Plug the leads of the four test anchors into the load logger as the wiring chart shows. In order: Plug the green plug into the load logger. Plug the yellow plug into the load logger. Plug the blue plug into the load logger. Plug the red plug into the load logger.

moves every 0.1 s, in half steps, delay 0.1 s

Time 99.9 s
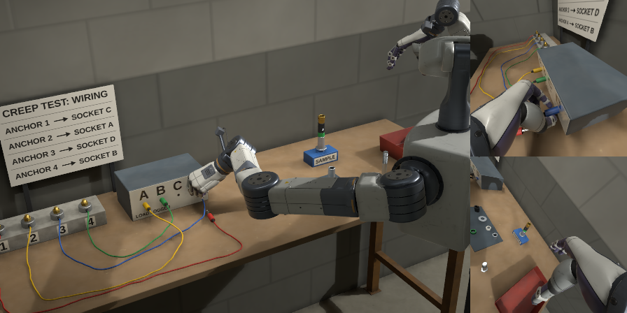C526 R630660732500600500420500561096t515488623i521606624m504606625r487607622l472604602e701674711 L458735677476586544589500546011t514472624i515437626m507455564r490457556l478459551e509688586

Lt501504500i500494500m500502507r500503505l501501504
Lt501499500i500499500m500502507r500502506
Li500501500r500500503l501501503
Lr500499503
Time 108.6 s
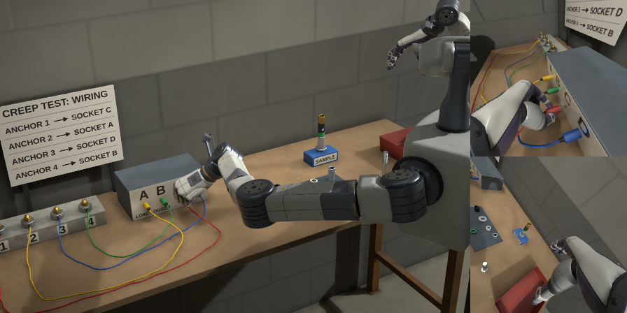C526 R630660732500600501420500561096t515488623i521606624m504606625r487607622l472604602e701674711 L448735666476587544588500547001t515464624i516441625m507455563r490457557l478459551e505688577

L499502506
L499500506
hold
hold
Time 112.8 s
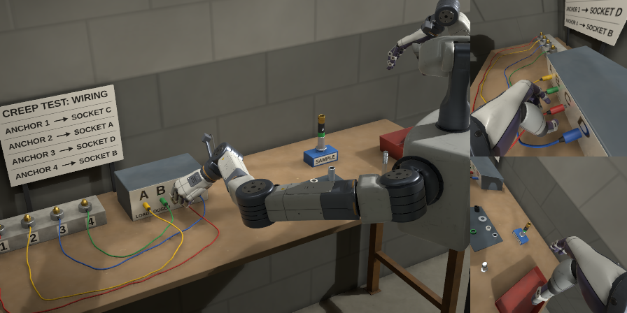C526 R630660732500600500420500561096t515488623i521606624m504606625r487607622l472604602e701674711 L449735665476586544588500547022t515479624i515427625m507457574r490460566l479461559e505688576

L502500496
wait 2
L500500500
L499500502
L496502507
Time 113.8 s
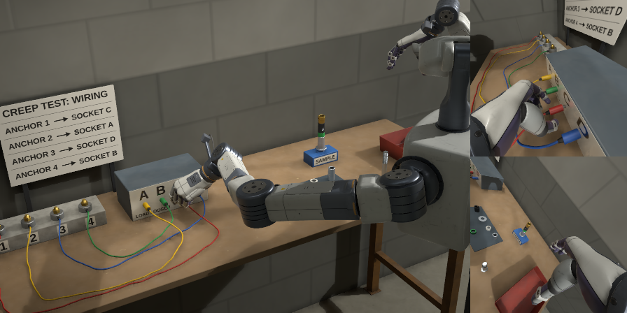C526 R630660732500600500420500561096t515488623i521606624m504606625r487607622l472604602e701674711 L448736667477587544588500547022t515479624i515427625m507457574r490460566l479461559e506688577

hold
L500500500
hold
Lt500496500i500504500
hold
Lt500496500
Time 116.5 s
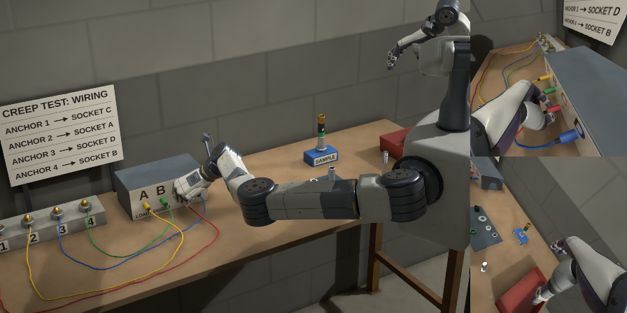C526 R630660732500600500420500561096t515488623i521606624m504606625r487607622l472604602e701674711 L448736667476587544588500547001t515464624i516440624m507456565r491459558l479459553e506688578

L497496510r499499499
L495498513
L494498517
L491498522i507532483r500498499
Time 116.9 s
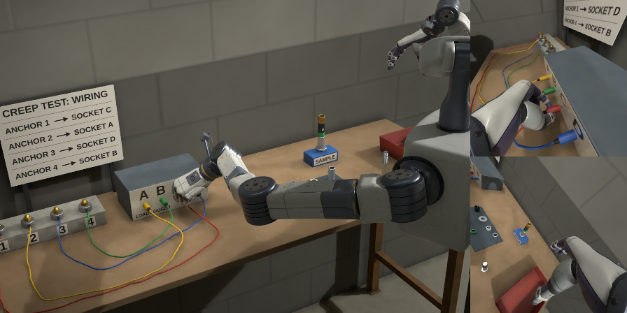C526 R630660731500600501420500560096t515488623i521606624m504606625r487607622l472604602e701674711 L447736668476587544588500547001t513464624i516440624m507456563r490458556l478458551e506688580

L489500526
L488502528
hold
hold
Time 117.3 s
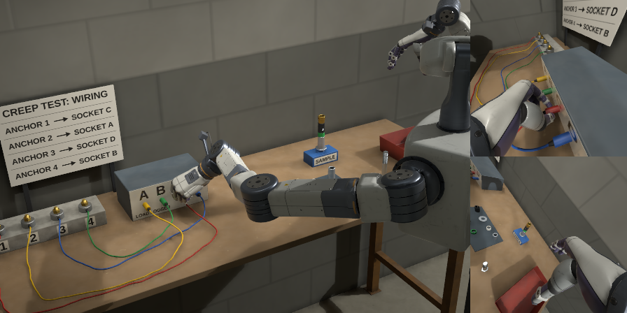C526 R631660731500600501420499560096t515488623i521606624m504606625r487607622l472604602e701674711 L446736670476587543588500548001t511464623i516440624m507456563r490457556l478458551e508688583

L498502504
L502500496
L502500496
hold
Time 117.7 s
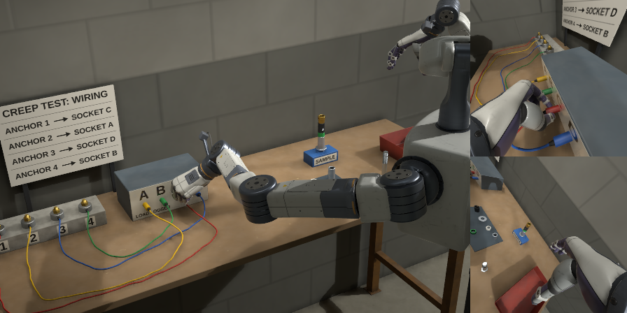C526 R630660732500600500420500561096t515488623i521606624m504606625r487607622l472604602e701674711 L446736670476587544588500547001t512464624i516441624m507456563r490457556l478458551e507688582

hold
Lt506465482
hold
hold
L501500498
L500500496
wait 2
Lt502481493i503517493
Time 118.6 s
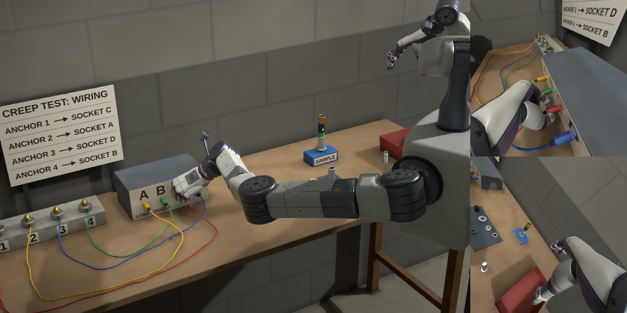C526 R630660732500600500420500561096t515488623i521606624m504606625r487607622l472604602e701674711 L446736670476586544588500547001t513464624i516441624m507456563r490457556l478458551e507688581

Lt499500500i500501500
Lt500502500i500498500
Lt500503500i500496500
L501500498t501511499i500489500m500500502r500501502l500501501
Lt502515499i500487500m500503504r500504504l500502504
Lt502511500i499492501m500502507r500501505l500501503
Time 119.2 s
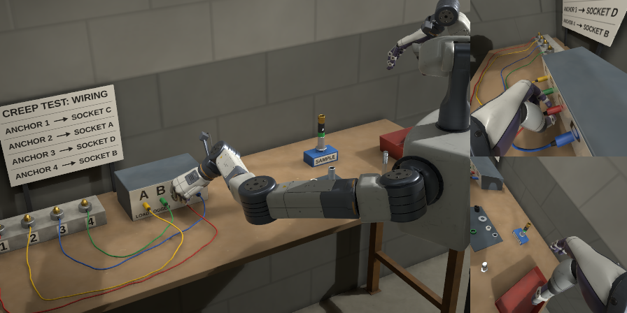C526 R630660732500600500420500560096t515488623i521606624m504606625r487607622l472604602e701674711 L446736669476587544588500547010t513470624i516435625m507456563r490457556l478459551e507688581

Lt501504501m500501507r500501503l501501506
Lm500499506r500499504
Ll501501504
Lm499499502r500500503
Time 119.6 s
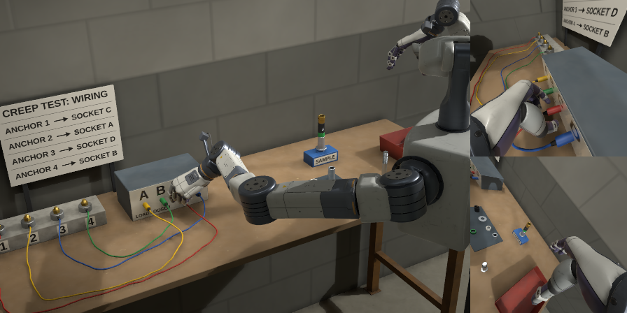C526 R630660732500600500420500561096t515488623i521606624m504606625r487607622l472604602e701674711 L446736669476587544588500547023t514481625i515427626m507458572r490459562l479461558e507688581

hold
L501496498r500500502
L504488493m500500501r500501501
L509476482r500501501e488484476
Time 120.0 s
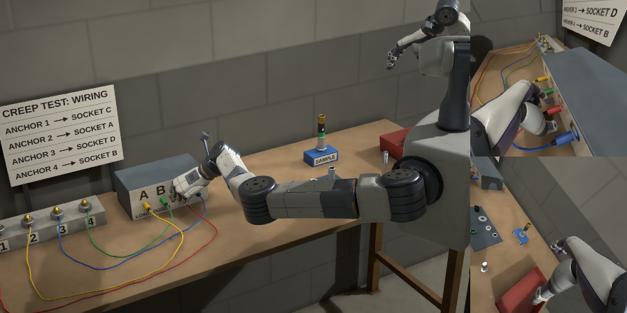C526 R630660732500600500420500561096t515488623i521606624m504606625r487607622l472604602e701674711 L447735669476587544588500547023t514480625i515427626m506457574r490459565l479461559e507688581

L516460470
L520446452
L526436437
L528436429
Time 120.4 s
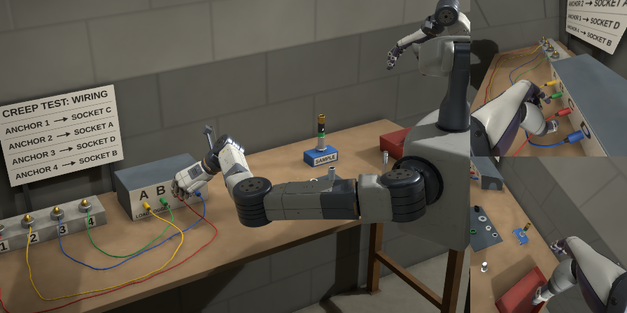C526 R630660732500600500420500561096t515488623i521606624m504606625r487607622l472604602e701674711 L450726661476586544588501547023t514480625i515427626m506457574r490460566l479461559e503685573

L526442432e485470429
L523450442
L519462454
L513472466
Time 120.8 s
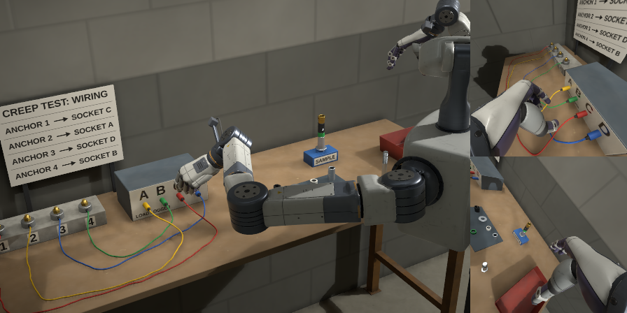C526 R630660732500600500420500560096t515488623i521606624m504606625r487607622l472604602e701674711 L456714648476586544588501547023t514480625i515427626m506457574r490460566l479461559e500679557

L506482479
L504490488
hold
hold
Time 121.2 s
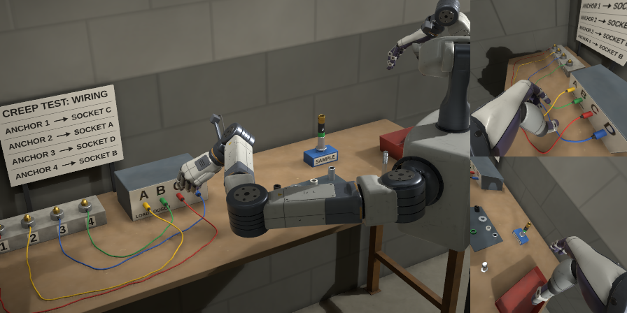C526 R630660732500600500420500561096t515488623i521606624m504606625r487607622l472604602e701674711 L457711644476586544588500547023t514480625i515427626m506457574r490460566l479461559e500678552

hold
hold
hold
L499500502
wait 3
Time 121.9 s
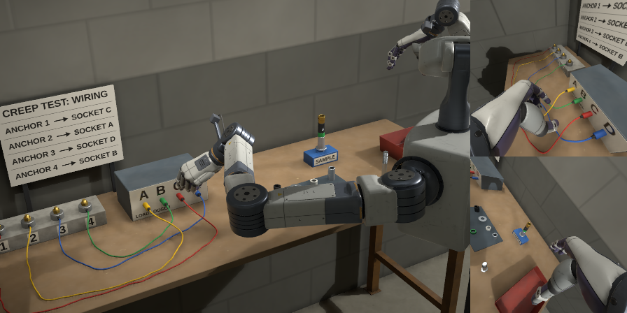C526 R630660732500600500420500561096t515488623i521606624m504606625r487607622l472604602e701674711 L457711644476587544588500547023t514480625i515427626m506457574r490460566l479461559e500678552

hold
hold
hold
hold
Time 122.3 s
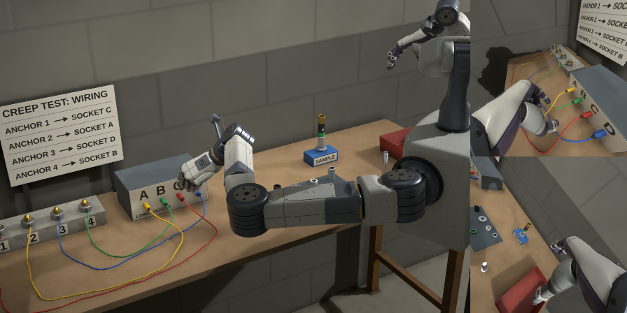C526 R630660732500600500420500561096t515488623i521606624m504606625r487607622l472604602e701674711 L457711644476587544588500547023t514480625i515427626m506457574r490460566l479461559e500678552

hold
hold
hold
hold
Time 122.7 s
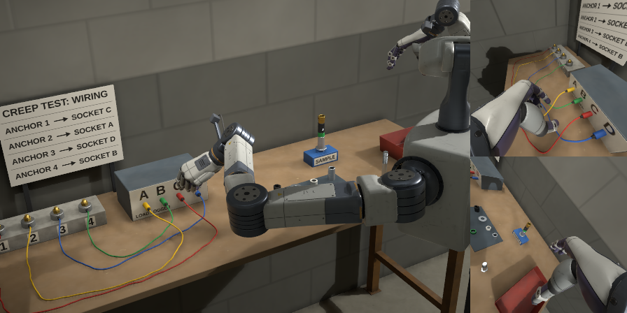C526 R630660732500600500420500561096t515488623i521606624m504606625r487607622l472604602e701674711 L457711644476587544588500547023t514480625i515427626m506457574r490460566l479461559e500678552

done
